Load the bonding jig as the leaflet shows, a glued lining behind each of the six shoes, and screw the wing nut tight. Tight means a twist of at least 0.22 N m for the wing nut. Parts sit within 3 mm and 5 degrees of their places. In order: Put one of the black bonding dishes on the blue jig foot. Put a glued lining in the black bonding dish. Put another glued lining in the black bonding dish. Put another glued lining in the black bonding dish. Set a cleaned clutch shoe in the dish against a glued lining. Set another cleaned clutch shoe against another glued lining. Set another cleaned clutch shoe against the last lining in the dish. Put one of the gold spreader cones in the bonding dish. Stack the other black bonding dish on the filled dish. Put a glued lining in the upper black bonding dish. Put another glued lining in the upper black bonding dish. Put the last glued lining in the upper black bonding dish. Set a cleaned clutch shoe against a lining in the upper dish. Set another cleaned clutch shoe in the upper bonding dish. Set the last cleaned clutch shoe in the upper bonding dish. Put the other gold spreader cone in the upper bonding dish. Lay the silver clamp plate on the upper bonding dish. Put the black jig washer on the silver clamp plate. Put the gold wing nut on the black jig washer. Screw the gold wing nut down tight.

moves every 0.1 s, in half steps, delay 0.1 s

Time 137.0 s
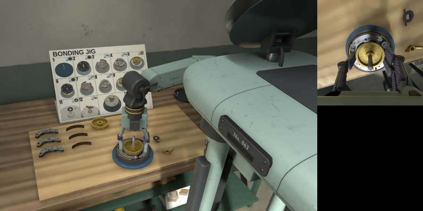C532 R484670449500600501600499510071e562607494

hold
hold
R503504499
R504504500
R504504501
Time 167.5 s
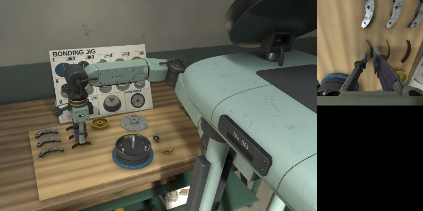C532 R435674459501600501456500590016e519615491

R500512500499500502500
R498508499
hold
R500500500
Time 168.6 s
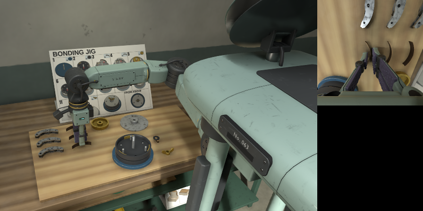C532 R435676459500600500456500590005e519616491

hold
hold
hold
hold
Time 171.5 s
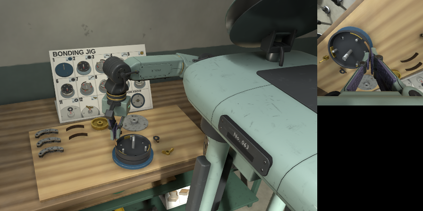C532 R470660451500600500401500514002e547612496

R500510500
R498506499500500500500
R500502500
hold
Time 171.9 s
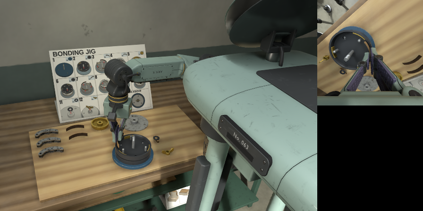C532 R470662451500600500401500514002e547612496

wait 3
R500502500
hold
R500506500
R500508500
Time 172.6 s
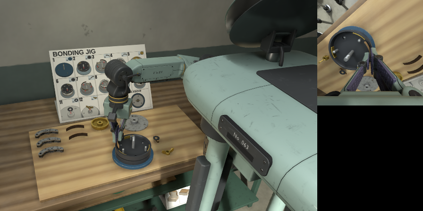C532 R470662451500600500401500514002e547613496

R501510498
R501510498501498498500
R500510500
R498508499500500500500
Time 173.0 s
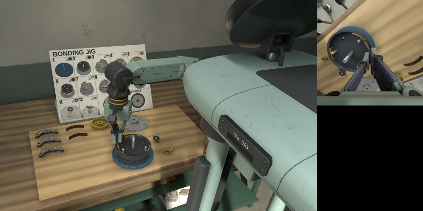C532 R470664451501600500401501513002e547613496

hold
R500502500
hold
hold
hold
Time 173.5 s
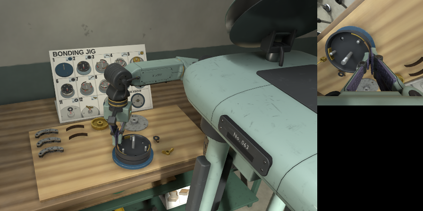C532 R470665451501600500401500514002e547614496

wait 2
R499502502
R501502503
hold
R500500500500500500514
hold
R500502500500500500509
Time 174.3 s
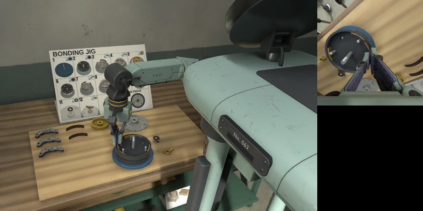C532 R470665451501600500401501514008e547614497

R499502502
R500500500
hold
hold
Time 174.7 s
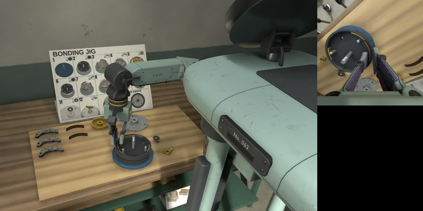C532 R470665451500600500401500514013e547614497

hold
R497500501500498500500
R496500500
R496502500500498500500
R497506501
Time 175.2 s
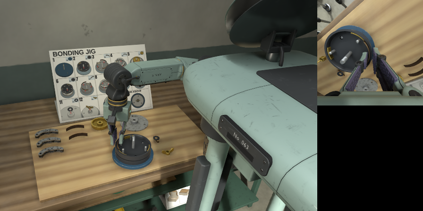C532 R469665451501600500401501513013e547614497

R499508502
R500508500
R498504499
R498502499
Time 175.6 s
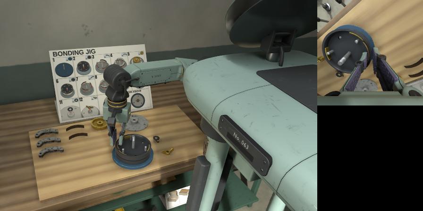C532 R469667452501600500401501512013e546615497

hold
R498500499
hold
hold
hold
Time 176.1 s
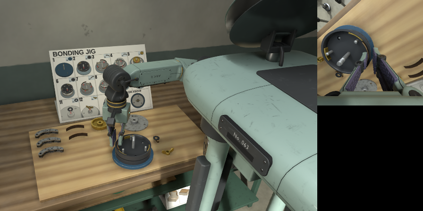C532 R469667451500600500401500512013e546615497

hold
R502500501
R503498499
R503498499
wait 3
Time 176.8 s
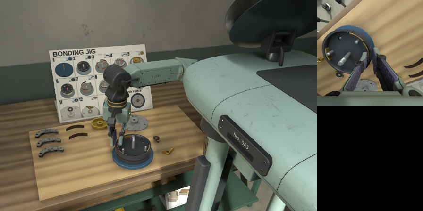C532 R469667451500600500401500512013e546615497

R500496500
R500492500
R500488500
R500478500
R497470501500502500500
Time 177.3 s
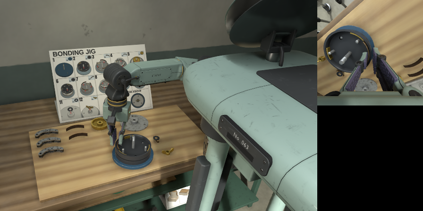C532 R469665451500600500401500512013e546614496

R482476508500514500500
R466486517500526500504
R455496521500534500500
R455500523502536501500
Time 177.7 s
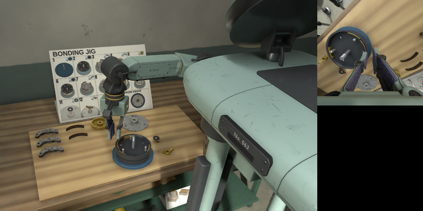C532 R464660454501600500403501524015e543610495

R454502525502538501500
R454502525502538501497
R452506524500538500500
R450508524499538502500
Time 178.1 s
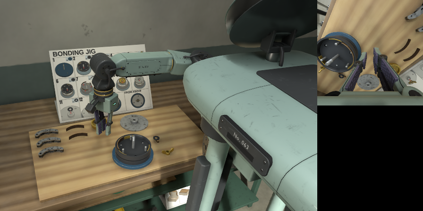C532 R456661458501600500412501547017e538608494

R448512529501538503500
R447516531502538501500
R444520534502538501500
R444520534501538503500
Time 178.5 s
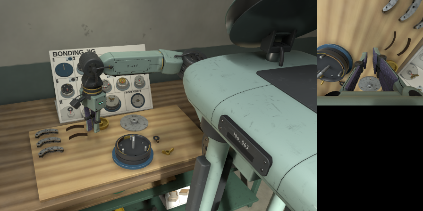C532 R444664465501600500430501572014e528608492

R444518534501538503500
R447520533502536501500
R455528523500528500500
R466532510499518502500
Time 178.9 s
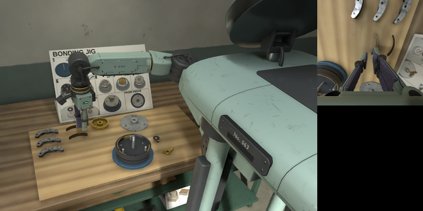C532 R433667471501600500449500586014e521609490

R480532501
R490526498
R498520499502500501500
R500514500
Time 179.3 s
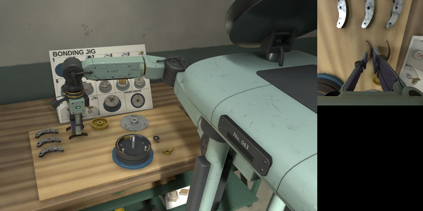C532 R429673472500600500456500590014e517613490

R500510500
R500506500
R500504500
hold
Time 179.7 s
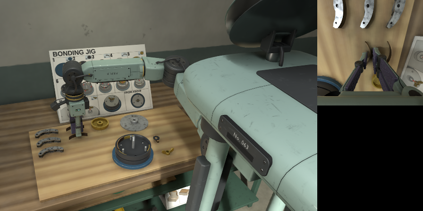C532 R428676472500600500456500590014e517614490

hold
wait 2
R500500500500500500495
R500502500
hold
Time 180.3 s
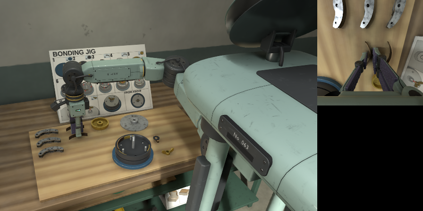C532 R428676472500600500456500590009e517614490

hold
R500500500500500500491
hold
hold
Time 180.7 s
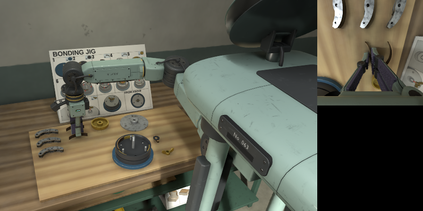C532 R428676472500600500456500590003e517614490

hold
hold
hold
hold
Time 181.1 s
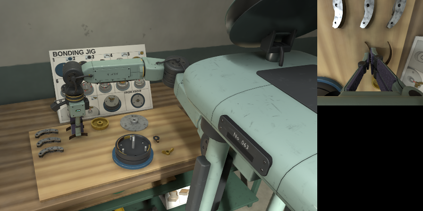C532 R428676472500600500456500590002e517614490

hold
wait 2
R500496500
R498492499
R498484499
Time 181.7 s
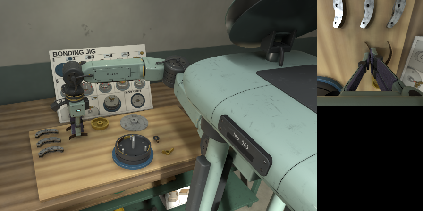C532 R428675472500600500456500590002e517614490

R501478498
R513472499500504500500
R529466498500510500500
R549466495500516500500
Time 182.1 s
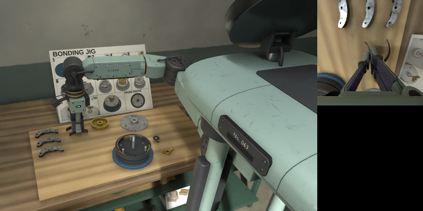C532 R431670472500600501459499591002e520610490

R563466492498522499500
R570472491498526499500
R571478493498530499500
R576486493499532497500
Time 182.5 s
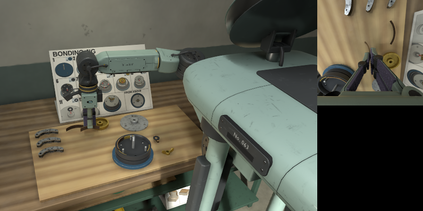C532 R445664470499600500476499597002e533605492

R574490492499532497500
R575492495500534500500
R574490497500534500500e572488502
R575488495498532499500e568512507
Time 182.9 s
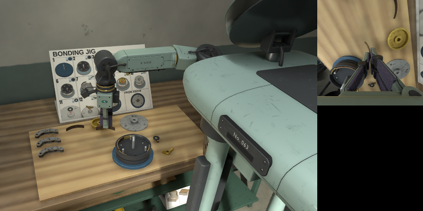C532 R458662469499600501497499600002e544602493

R576488493499532497500e567520504
R571492493499534497500
R565496493499536497500
R557498490498536499500
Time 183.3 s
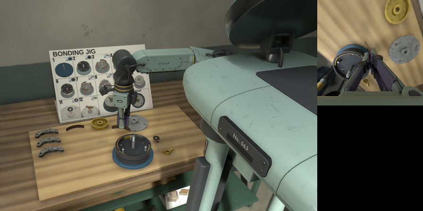C532 R475660468500600500524500597002e562603493

R554500489500536500500
R554500487500538500500
R556500483499538497500e553490484
R551502475498534499500e542508492
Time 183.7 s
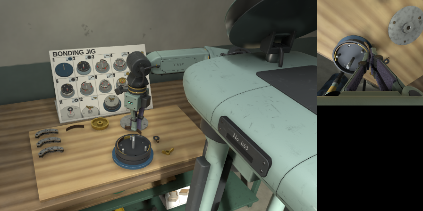C532 R487660465500600500549500587002e574600489

R542506469498530499500e530524501
R526510478500520500500
R509512493
R500510500
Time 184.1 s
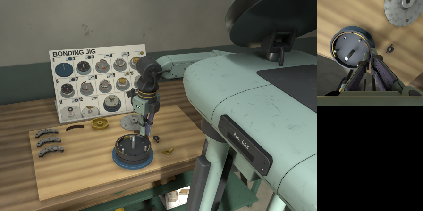C532 R492662460500600500561500579002e578603489

hold
R500502500
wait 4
R500502500
R500502500501500498500
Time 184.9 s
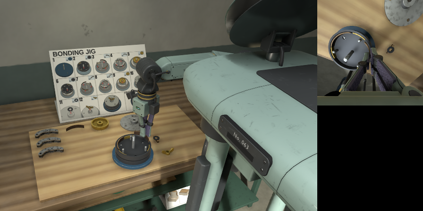C532 R492662460500600500561500579002e578604489

R500504500503502497500
R500506500
R500508500503502499500
R500508500503502499500
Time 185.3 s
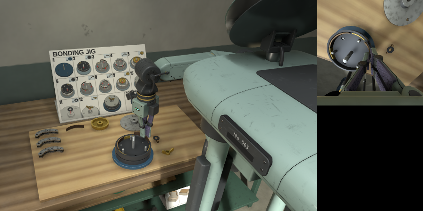C532 R492663461501600502562498579002e577603489

R500508500
R500508500
hold
R500502500
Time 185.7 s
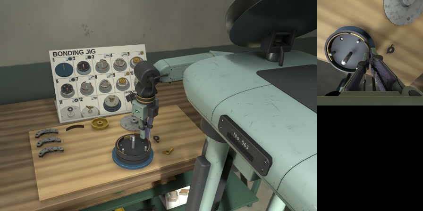C532 R492665460502600503562497578002e576603490

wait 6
R502500501
hold
R501500503500500500514
hold
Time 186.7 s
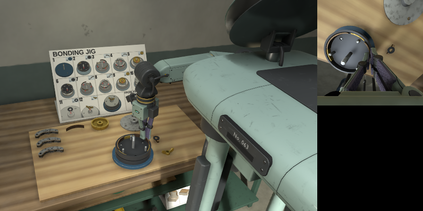C532 R493665460502600503562497578002e577603490

R500500500500500500507
hold
hold
R500498500
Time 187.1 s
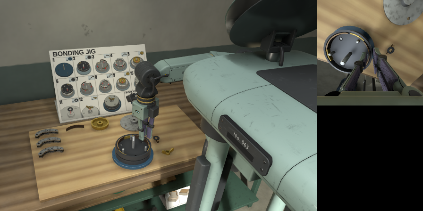C532 R493665461502600503562497578013e577603489

hold
hold
hold
R502500501497498501503
R502502501495496502500
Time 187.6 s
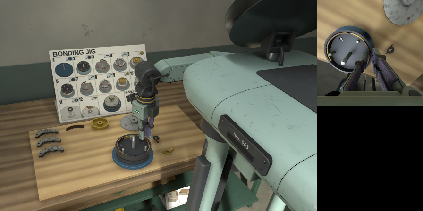C532 R493665461502600503562497578013e577603489

R501504503
R501506503
R501508503
R502508501e500512504
